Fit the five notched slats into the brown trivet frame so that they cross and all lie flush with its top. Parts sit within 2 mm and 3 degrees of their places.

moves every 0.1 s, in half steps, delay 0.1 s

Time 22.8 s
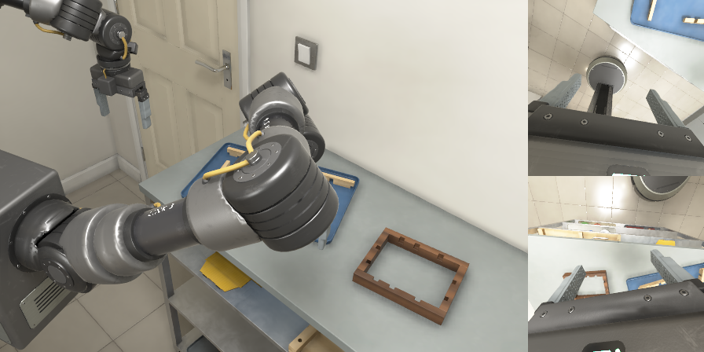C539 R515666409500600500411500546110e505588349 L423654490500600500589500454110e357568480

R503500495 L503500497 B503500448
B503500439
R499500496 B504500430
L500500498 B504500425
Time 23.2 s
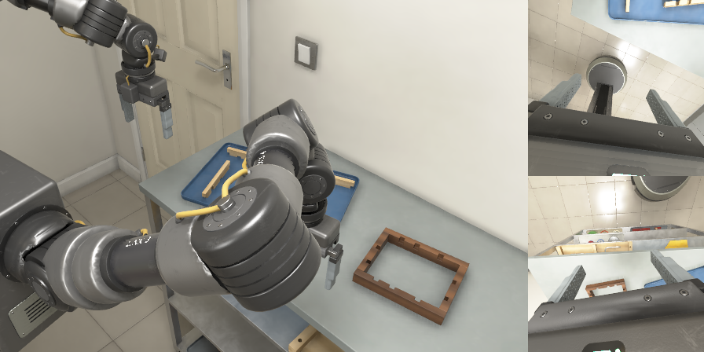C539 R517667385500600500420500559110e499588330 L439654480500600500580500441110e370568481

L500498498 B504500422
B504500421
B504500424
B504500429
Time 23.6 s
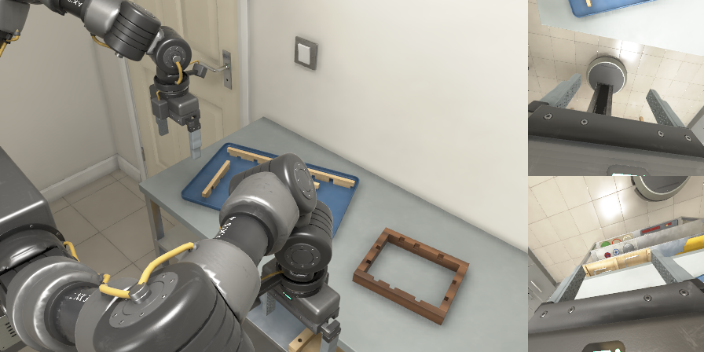C539 R513667352500600500435500576110e483588303 L459654463500600500565500424110e391568479

B504500436
B504500445
B503500457
L499500504 B501500470
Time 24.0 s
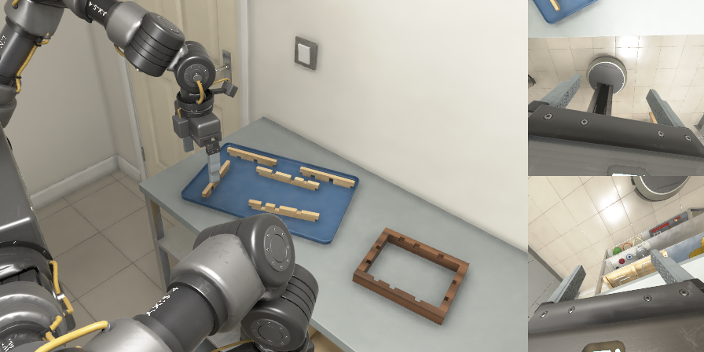C539 R504667328500600500450500586110e465589284 L471654446500600500550500414110e409568474

R501498504 B501500482
B504500494
R501498506 L499500504 B514500500
R503500505 B528500501
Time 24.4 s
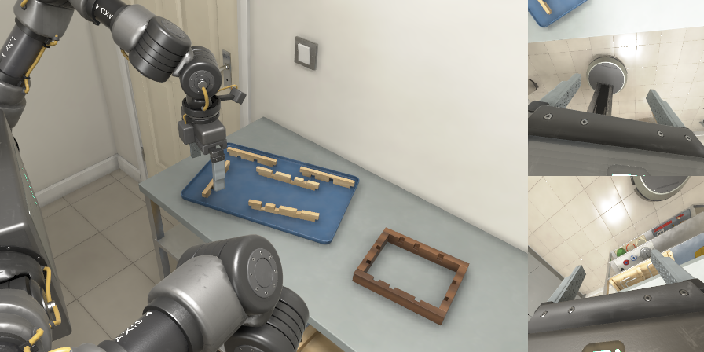C539 R502666322500600500454500589110e459588279 L474653442500600501546500411110e414568472

B543500500
B553500500
B557500500
R502502502 L502502502 B555500499
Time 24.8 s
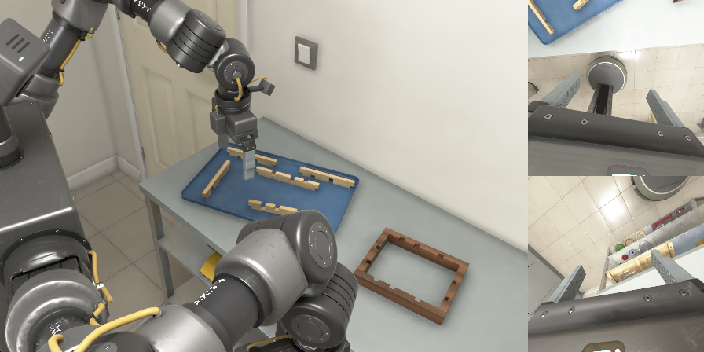C539 R520667332500600500453500588110e473588287 L491654452500600500547500412110e428568480

B548500499
B536500500
B520500500
B506500502
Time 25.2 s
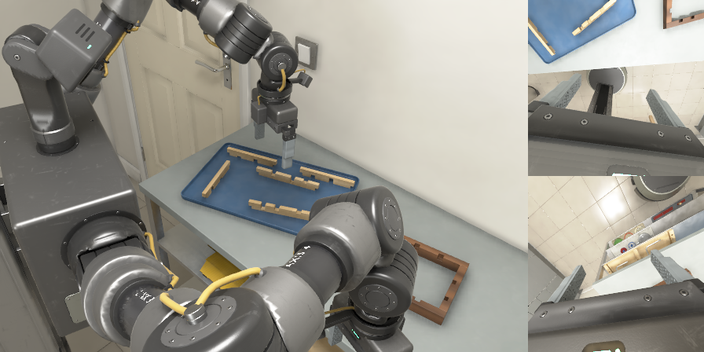C539 R537667341499600500453500589110e492588296 L508654461499600500546500411110e446568489

B500500508
B499500517
B500500526
R506500507 B500500535
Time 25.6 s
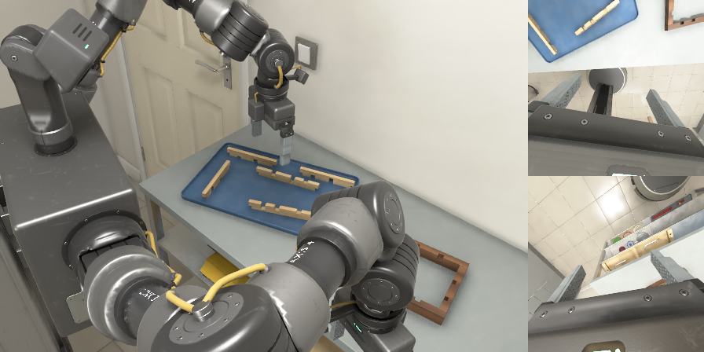C539 R537666344500600500451500587110e495588299 L505653462500600501549500413110e446568491

R506500509 B500500542
L499500504 B500500549
B500500555
R496498499 B500500562
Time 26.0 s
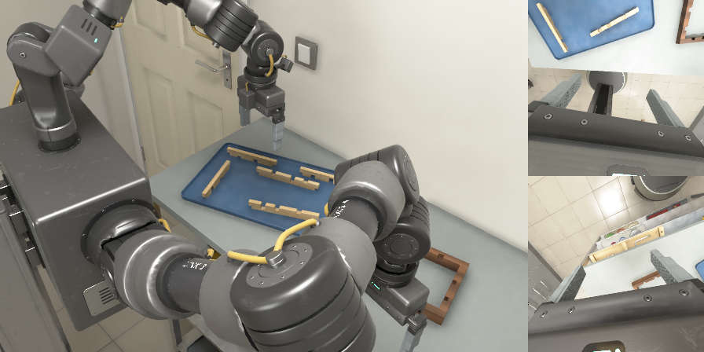C539 R546667363500600500440500580110e508588311 L499654476500600500560500420110e437568495

B499500568
B500500573
R501500504 B500500577
B500500579
